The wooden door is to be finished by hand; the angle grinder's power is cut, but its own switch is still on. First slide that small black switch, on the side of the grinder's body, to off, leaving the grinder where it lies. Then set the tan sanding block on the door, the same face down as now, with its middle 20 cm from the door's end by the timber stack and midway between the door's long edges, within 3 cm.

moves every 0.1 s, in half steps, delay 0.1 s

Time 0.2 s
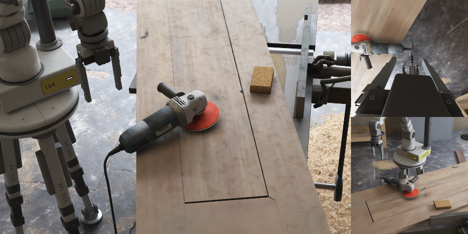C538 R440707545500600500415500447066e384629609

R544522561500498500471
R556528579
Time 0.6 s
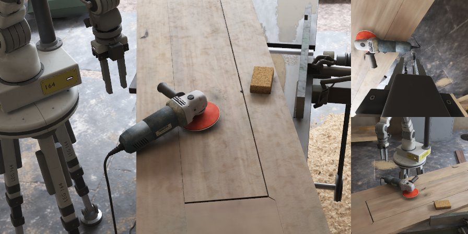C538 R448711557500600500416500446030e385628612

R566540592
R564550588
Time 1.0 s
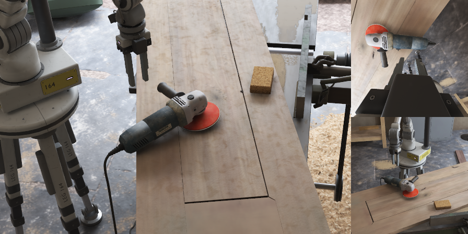C538 R461721576500600500416500446030e391629616

R531574545
R519564524
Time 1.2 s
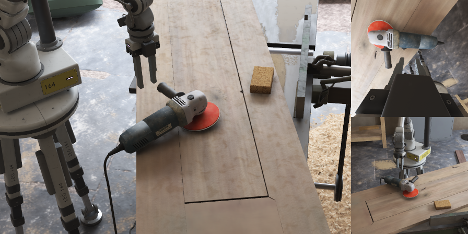C538 R465729581499600500416499446030e395631616

R508542508
R502526502
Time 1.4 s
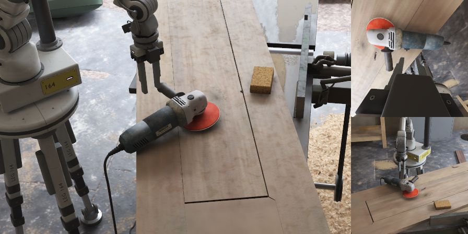C538 R466734582500600500416499446030e397632615

R500512500
R500506500
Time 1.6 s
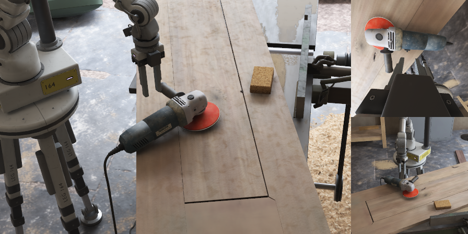C538 R466735582500600500416500446030e397632615

hold
hold
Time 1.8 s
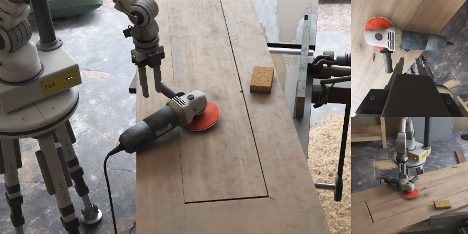C538 R466735582500600500416500446030e397632615

hold
R500520500
R502540500500502500500
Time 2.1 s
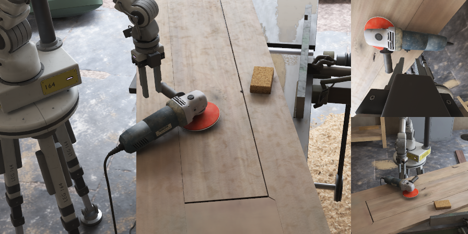C538 R466736582500600500416500446030e398632615

R502562502
R502570502
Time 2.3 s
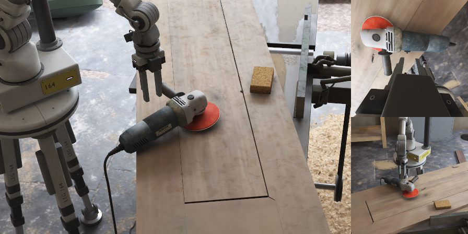C538 R466742583500600500416500446030e400634613

R500566500
R500552500
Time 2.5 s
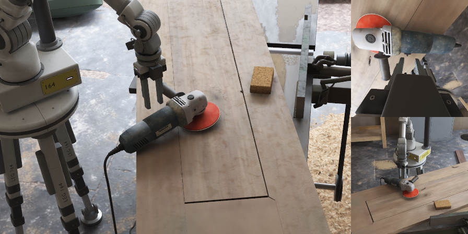C538 R466749583500600500416500446030e403636612

R500534500
R500522500
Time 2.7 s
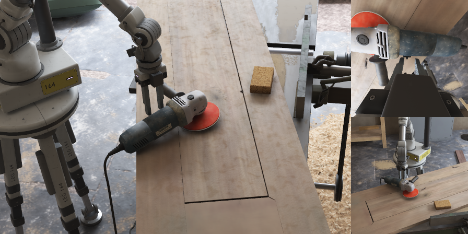C538 R466752583500600500416500446030e404637611

hold
hold
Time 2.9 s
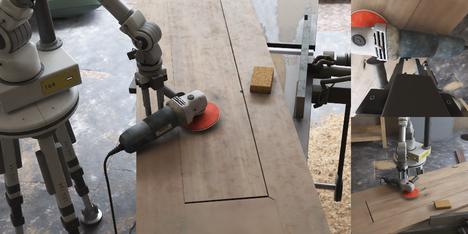C538 R466754583500600500416500446030e405638611

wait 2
R496500498
R494502496
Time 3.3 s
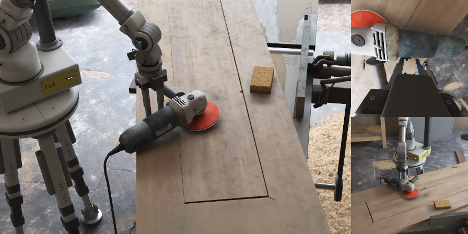C538 R466754583500600500416500446030e405638611

R492502494
R492502494
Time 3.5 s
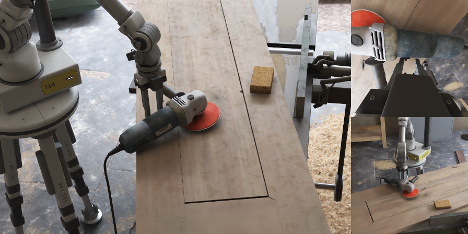C538 R466754582500600500416500446030e404638611

R490502494
R488502492
